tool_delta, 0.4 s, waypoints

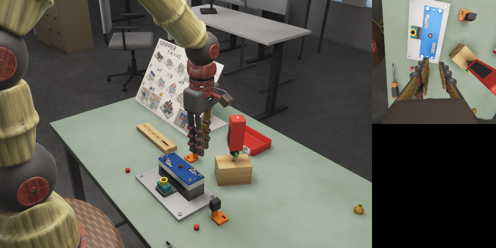R 40 550 816, 1 100 0, 66 0 76, 24. Camera 735, 0 51 86, 100 0 0

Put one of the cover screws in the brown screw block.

R502494586501501525500
